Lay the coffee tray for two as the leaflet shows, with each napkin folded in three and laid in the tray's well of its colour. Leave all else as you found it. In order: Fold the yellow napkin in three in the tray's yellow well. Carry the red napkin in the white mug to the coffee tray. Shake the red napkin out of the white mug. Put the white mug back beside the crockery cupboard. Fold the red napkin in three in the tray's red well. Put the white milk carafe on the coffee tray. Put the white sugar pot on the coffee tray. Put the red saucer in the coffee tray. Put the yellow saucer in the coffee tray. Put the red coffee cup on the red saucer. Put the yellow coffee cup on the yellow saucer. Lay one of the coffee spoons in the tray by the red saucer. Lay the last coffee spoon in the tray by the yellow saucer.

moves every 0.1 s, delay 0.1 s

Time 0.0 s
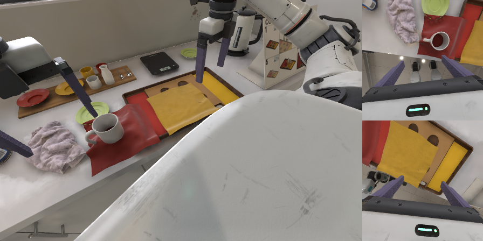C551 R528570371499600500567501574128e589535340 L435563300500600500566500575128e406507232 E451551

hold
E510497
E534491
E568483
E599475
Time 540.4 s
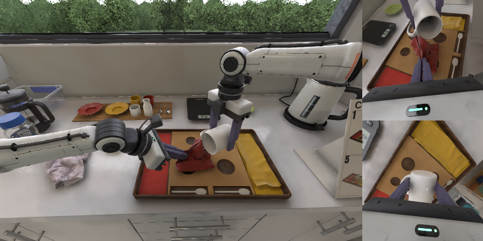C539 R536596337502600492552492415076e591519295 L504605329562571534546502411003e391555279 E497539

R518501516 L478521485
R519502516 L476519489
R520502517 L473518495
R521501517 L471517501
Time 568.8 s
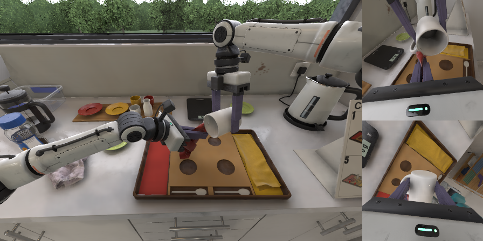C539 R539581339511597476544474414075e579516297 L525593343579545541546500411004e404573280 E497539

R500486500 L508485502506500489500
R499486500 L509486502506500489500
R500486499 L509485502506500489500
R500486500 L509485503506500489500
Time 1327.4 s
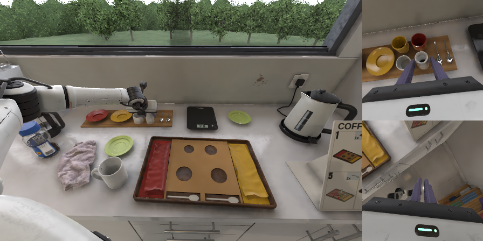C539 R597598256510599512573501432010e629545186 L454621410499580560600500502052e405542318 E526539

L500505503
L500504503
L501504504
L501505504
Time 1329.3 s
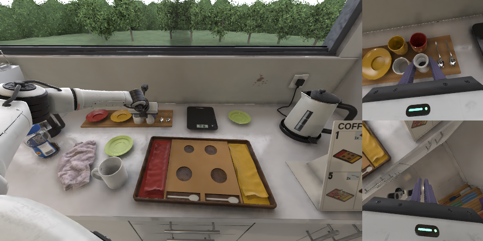C539 R597598256510599512573501432010e629545186 L454625414499580560600500502043e408544320 E526539

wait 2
L500497500
L500493499
L500487499
L500483498
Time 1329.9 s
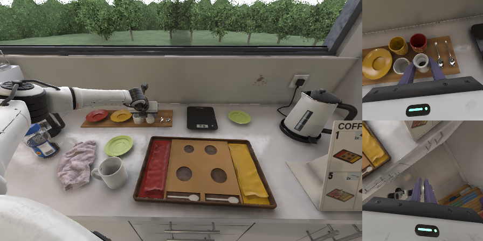C539 R597598256510599512573501432010e629545186 L454622413499580560600500502043e408543319 E526539

L502481496
L506481493
L514485485e497491499
L522488478e500491500
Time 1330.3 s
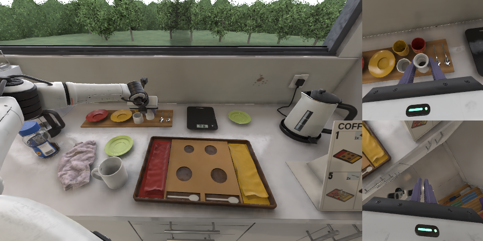C539 R597598256510599512573501432010e629545186 L458615410499580560600500502043e406540318 E526539

L527490473
L530491471500500500500
L530492471
L530493472
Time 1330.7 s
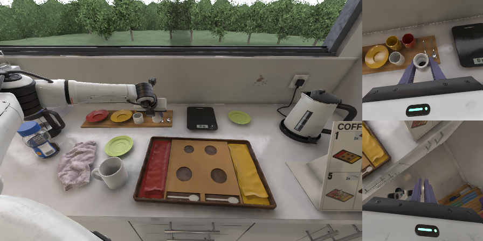C539 R597599256510599512573501432010e629545186 L470611397499579561600500502043e408538319 E526539

L530496472
L531500471
L531503471
L531504471e521499508
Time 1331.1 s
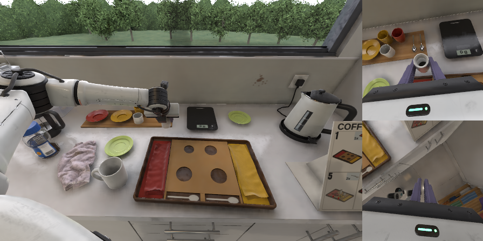C539 R597599256510599512573501432010e629545186 L484610385499579561600500502043e414539323 E526539

L531505471e523499508
L530505471
L530505470
L530505471
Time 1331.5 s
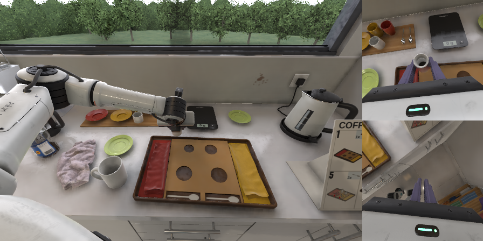C539 R597597256510599512573501432010e629545186 L497611372499580561600500502043e426538326 E526539

L527506475
L522508479
L514511486
L507513493
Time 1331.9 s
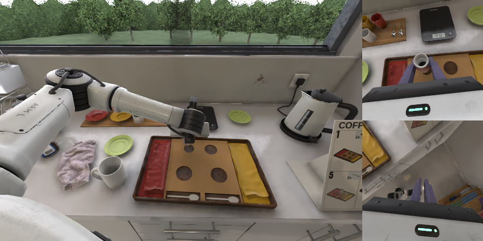C539 R597597256510599512573501432010e629545186 L507615363498580561600500502043e436540328 E526539

L502514498
L501513500
L501509500
L501506500
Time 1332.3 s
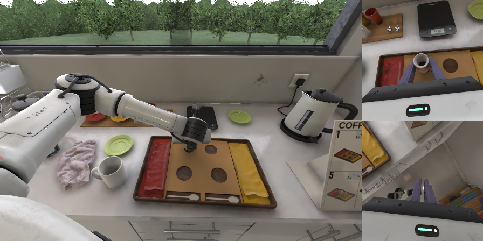C539 R597597256510599512573501432010e629545186 L508620362499580560600500502043e437543328 E526539

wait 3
L500500499
hold
L500501499
L500502499
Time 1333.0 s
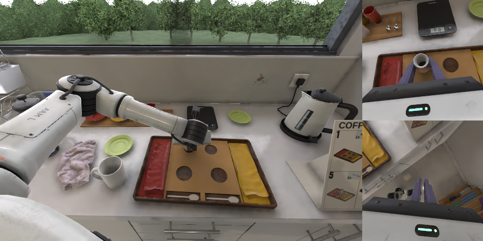C539 R597597256510599512573501432010e629545186 L508621362499580560600500502043e438544328 E526539

L501502498
hold
L500501499
L500502500
